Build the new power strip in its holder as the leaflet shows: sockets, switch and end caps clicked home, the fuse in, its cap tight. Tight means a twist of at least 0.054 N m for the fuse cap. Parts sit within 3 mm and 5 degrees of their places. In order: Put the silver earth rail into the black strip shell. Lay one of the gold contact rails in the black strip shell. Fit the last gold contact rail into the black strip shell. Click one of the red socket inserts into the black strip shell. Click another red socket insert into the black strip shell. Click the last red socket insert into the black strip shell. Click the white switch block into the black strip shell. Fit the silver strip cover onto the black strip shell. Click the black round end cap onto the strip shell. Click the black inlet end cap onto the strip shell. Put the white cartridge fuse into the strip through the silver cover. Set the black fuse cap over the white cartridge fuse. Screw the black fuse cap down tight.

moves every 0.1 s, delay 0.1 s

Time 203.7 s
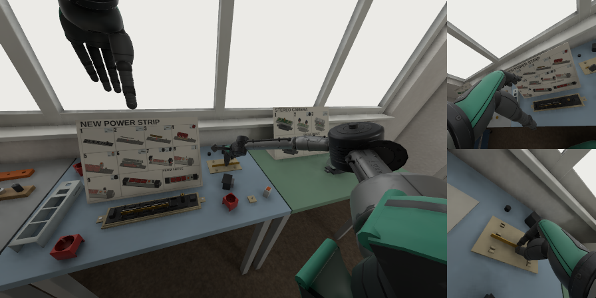C533 R515619403497600509483490598000t515540625i516553626m507544574r490540566l479539559e579538323 L456520325501600499557499418096t515512623i521394624m504394625r487393622l472396602e419516252

Rt500508497
Rm500500497r500500497
Rt501507498m500500497r500500497l500500498
Rm500500497l500500498
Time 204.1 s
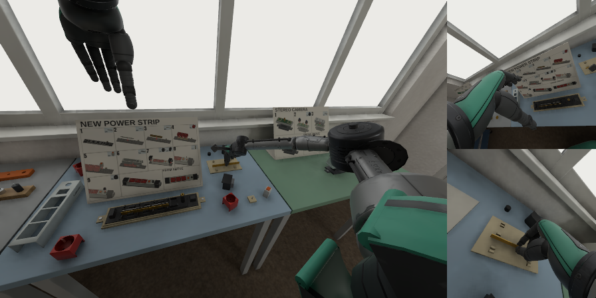C533 R515619403497600509483490598000t515541624i516553626m507544570r490540562l479539557e579538323 L456520325501600499557499418096t515512623i521394624m504394625r487393622l472396602e419516252

hold
Rm500500498r500501499l500501498
R500497498
R500484491
R499470481500500499500m500500499r500501499
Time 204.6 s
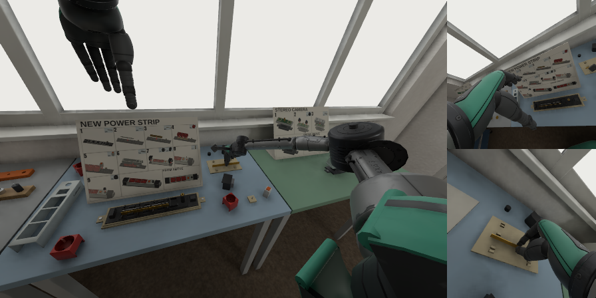C533 R515619403497600509483490598000t515541624i516553626m507544567r490540560l478540554e579538322 L456520325501600499557499418096t515512623i521394624m504394625r487393622l472396602e419516252

R497464468e522489488
R494469456
R491475449500500499500
R487479447
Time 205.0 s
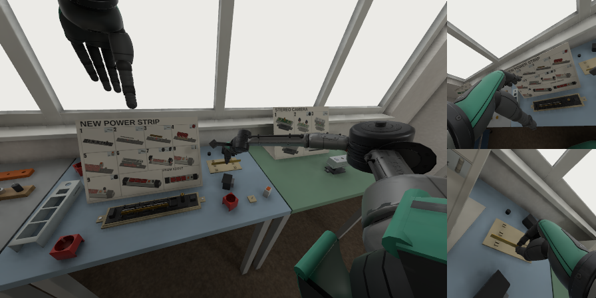C533 R514607391498599510483490598000t515541624i516553626m507544566r490541559l478541553e587534318 L456520324501600499557499418096t515512623i521394624m504394625r487393622l472396602e419516252

R480483448499499498500
R472487451
R463492457e479491514
R457495463499500499500e467488520
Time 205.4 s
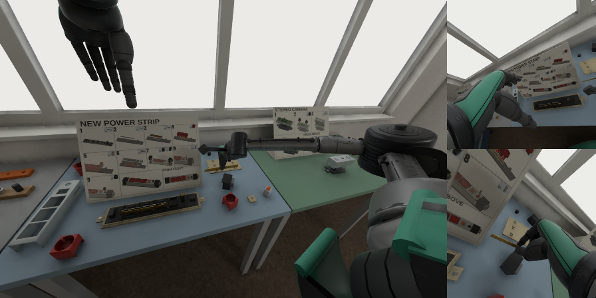C533 R506600371499599510483490598000t515541624i516553626m507544566r490541559l478541553e590534316 L456520324501600499557499418096t515512623i521394624m504394625r487393622l472396602e419516252

R452498469500500498500e457488523
R450500472e451491522
R448501474500499499500e446492519
R448502475e445496516
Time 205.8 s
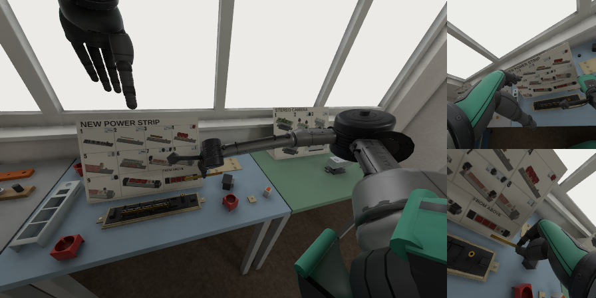C533 R487599357500599510482490598000t515541624i516553626m507544566r490541559l478541553e574530324 L456520325501600499557499418096t515512623i521394624m504394625r487393622l472396602e419516251

R448501476e444496511
R449503477e445501507
R448502477500500500500e444500502
R450508475e443505498
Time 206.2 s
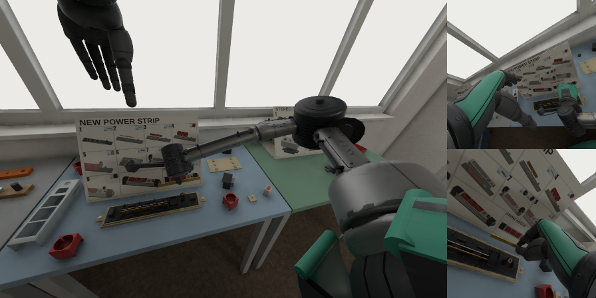C534 R466599347501599510482490598000t515541624i516553626m507544566r490541559l478541553e552528328 L456519324501600499557499418096t515512623i521394624m504394625r487393622l472396602e419515251

R451513476e444509494
R455520478e451515492
R468527484e463518492
R481527491e477516494
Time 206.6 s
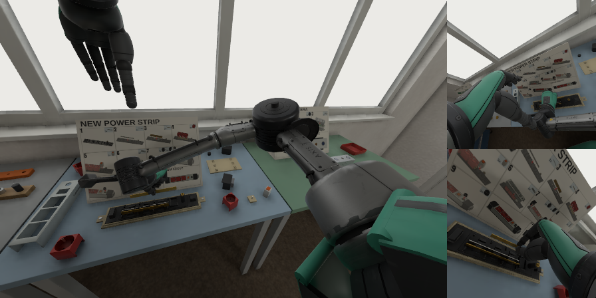C533 R446605338502600509482491598000t515541624i516553626m507544566r490541559l478541553e529532327 L456520324501600499557499418096t515512623i521394624m504394625r487393622l472396602e419516252

R493518497e490509497
R499508499
hold
hold
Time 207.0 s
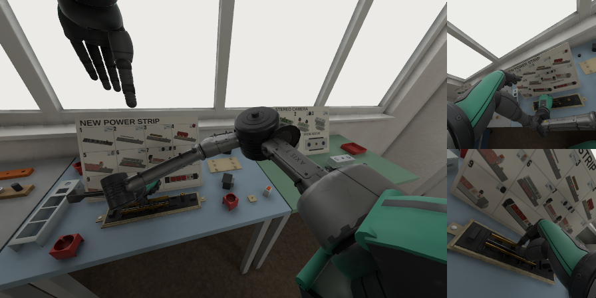C534 R441612335501600510482491598000t515541624i516553626m507544566r490541559l478541553e523536325 L456519324501600499557499418096t515512623i521394624m504394625r487393622l472396602e419515251

hold
R500501499501499501500
hold
R500503499
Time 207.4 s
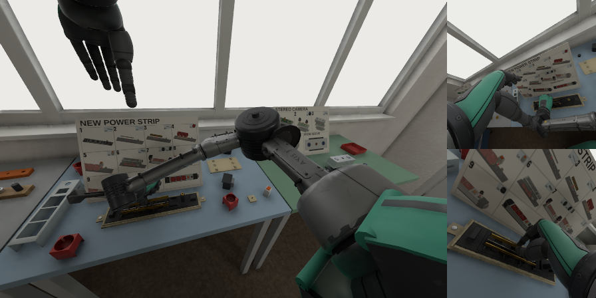C533 R441613335500599510481490598000t515541624i516553626m507544566r490541559l478541553e523536325 L456519324501600499557499418096t515512623i521394624m504394625r487393622l472396602e419515252

R500503500
R500504500500502500500
R500503500500503500500
R500502500
